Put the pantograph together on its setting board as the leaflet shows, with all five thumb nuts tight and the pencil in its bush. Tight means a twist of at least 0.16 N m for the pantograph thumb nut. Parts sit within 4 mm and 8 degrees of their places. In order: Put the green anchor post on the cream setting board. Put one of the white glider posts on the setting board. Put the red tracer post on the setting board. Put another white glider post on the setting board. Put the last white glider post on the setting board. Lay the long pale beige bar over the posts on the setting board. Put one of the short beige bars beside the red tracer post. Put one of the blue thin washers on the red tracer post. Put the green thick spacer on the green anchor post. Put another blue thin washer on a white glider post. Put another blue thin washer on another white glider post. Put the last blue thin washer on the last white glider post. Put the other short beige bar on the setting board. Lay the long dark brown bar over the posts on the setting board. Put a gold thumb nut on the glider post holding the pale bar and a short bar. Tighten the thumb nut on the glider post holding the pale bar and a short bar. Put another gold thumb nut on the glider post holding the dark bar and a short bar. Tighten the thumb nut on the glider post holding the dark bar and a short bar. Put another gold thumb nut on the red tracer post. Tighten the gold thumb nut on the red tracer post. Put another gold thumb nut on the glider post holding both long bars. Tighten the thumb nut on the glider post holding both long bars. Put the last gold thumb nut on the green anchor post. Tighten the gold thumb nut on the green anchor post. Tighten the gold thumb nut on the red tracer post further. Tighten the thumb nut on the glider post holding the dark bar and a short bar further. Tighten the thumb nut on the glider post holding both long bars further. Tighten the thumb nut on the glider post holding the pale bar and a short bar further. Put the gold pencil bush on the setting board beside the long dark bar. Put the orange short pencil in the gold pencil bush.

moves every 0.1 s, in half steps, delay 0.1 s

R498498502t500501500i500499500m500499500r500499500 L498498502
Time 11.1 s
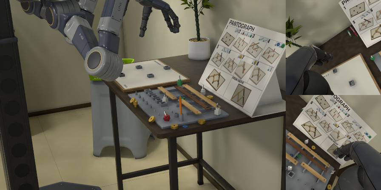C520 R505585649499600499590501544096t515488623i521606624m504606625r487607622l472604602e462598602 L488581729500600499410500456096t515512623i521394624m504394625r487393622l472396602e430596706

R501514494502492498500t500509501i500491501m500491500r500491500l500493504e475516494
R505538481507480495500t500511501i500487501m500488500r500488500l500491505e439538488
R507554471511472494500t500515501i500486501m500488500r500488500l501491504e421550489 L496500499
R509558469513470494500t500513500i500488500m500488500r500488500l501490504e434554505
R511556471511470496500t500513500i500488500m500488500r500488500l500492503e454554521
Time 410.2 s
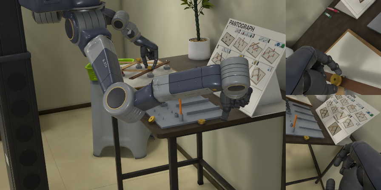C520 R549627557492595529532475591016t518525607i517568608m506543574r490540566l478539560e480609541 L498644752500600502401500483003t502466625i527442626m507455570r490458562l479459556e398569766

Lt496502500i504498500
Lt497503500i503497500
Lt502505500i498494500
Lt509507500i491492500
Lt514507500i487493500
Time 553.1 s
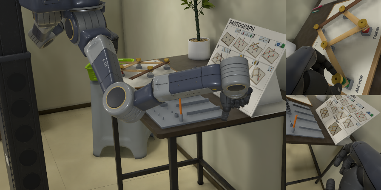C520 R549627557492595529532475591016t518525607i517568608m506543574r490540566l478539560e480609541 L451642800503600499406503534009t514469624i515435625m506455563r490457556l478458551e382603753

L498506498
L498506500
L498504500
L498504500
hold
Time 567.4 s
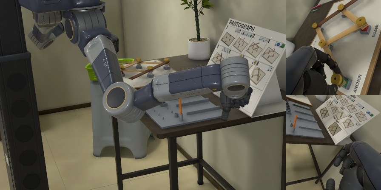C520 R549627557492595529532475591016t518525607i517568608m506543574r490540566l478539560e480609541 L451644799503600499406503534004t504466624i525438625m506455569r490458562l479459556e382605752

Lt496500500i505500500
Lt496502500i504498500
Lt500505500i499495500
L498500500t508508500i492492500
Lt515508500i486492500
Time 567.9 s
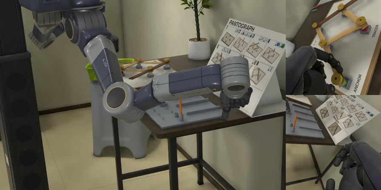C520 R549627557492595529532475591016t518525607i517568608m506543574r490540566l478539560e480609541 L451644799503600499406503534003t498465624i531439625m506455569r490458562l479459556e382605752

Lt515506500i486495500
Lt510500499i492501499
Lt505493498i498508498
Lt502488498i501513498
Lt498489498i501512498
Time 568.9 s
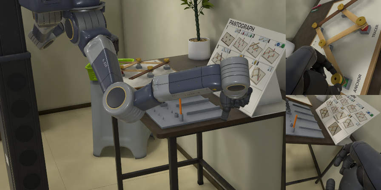C520 R549627557492595529532475591016t518525607i517568608m506543574r490540566l478539560e480609541 L451644799503600499406503534009t513469624i516435625m506455569r490458562l479459556e382605752

Lt497486497
Lt498486498i503514497
Lt500486498
Lt496496500i503504500
Lt496499499i504501499
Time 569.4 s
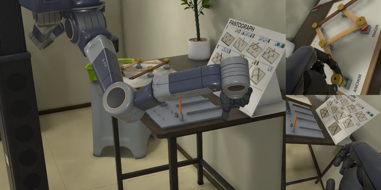C520 R549627557492595529532475591016t518525607i517568608m506543574r490540566l478539560e480609541 L451644799503600499406503534003t503465624i526439625m506455569r490458562l479459556e382605752

Lt496501499i505499499
Lt499503500i502497500
Lt504507500i495494500
Lt512508500i488492500
Lt516507500i485494500
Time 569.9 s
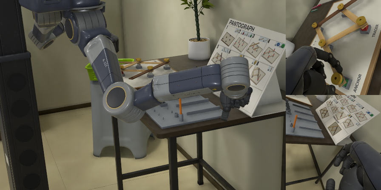C520 R549627557492595529532475591016t518525607i517568608m506543574r490540566l478539560e480609541 L451644799503600499406503534006t500467624i530437625m506455569r490458562l479459556e382605752

Lt512502500i489498500
Lt506496499i495505499
Lt502489498i500511498
Lt501487498i502513498
Lt498489498
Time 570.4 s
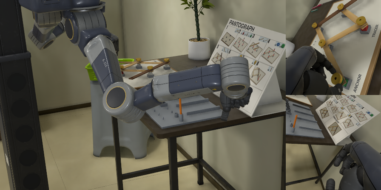C520 R549627557492595529532475591016t518525607i517568608m506543574r490540566l478539560e480609541 L451644799503600499406503534012t515471623i515433625m506455569r490458562l479459556e382605752

Li502511497
Lt497489497i503512497
Lt496489497i504512496
Lt496487497i505513496
Lt496486498i505513497
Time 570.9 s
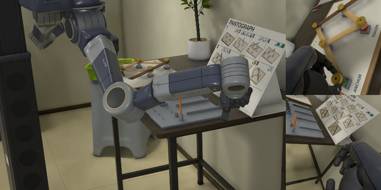C520 R549627557492595529532475591016t518525607i517568608m506543574r490540566l478539560e480609541 L451644799503600499406503534009t512469624i518435625m506455569r490458562l479459556e382605752

Lt498485498i504513497
Li502513497
Lt502487498i500513497
Lt497498500i503502500
Lt495501500i504499500
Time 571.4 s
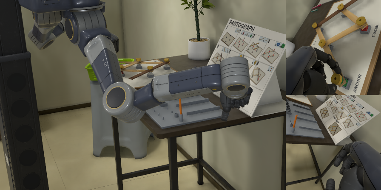C520 R549627557492595529532475591016t518525607i517568608m506543574r490540566l478539560e480609541 L451644799503600499406503534002t502464624i527440625m506455569r490458562l479459556e382605752

Lt496503500i503497500
Lt502506500i498495500
Lt510508500i491492500
Lt515508500i485493500
Lt514504499i487496499
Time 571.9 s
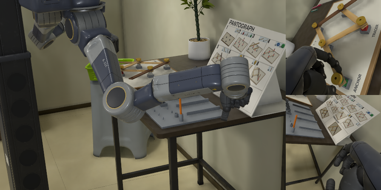C520 R549627557492595529532475591016t518525607i517568608m506543574r490540566l478539560e480609541 L451644799503600499406503534007t500468624i529436625m506455569r490458562l479459556e382605752

Lt509499499i493502499
Lt504492498i499509498
Lt501488498i501513498
Lt498489498i502512498
hold
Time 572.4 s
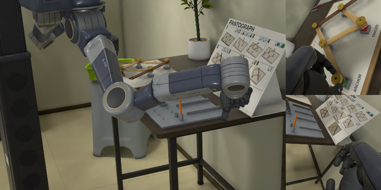C520 R549627557492595529532475591016t518525607i517568608m506543574r490540566l478539560e480609541 L451644799503600499406503534010t516470623i515434625m506455569r490458562l479459556e382605752

Lt497489497i503511497
Lt497489498i504512497
Lt496488498i505512497
Lt496487498i505513497
Lt497486498i504513497
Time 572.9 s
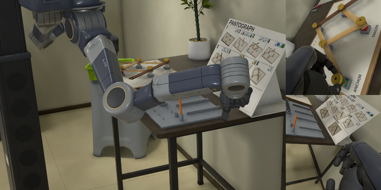C520 R549627557492595529532475591016t518525607i517568608m506543574r490540566l478539560e480609541 L451644799503600499406503534009t511469624i519435625m506455569r490458562l479459556e382605752

Lt498486498i502514497
Lt500486498
Lt496497499i502503499
Lt496500499i504500499
Lt496502500i504498500
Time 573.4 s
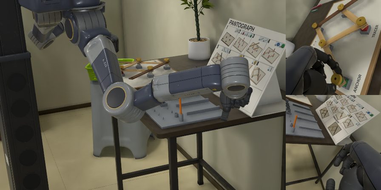C520 R549627557492595529532475591016t518525607i517568608m506543574r490540566l478539560e480609541 L451644799503600499406503534002t502464624i527440626m506455569r490458562l479459556e382605752

Lt500504500i501496500
Lt507507500i494493500
Lt513508500i487493500
Lt515507500i485494500
Lt511501500i490500500
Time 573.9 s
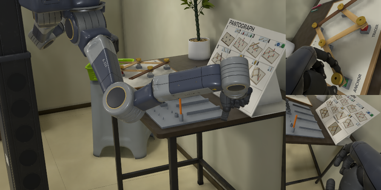C520 R549627557492595529532475591016t518525607i517568608m506543574r490540566l478539560e480609541 L451644799503600499406503534011t505470624i524433625m506455569r490458562l479459556e382605752

Lt506494499i497506499
Lt502488498i501512498
Lt501488497i502513497
Lt498490497
Lt497490497i502511497
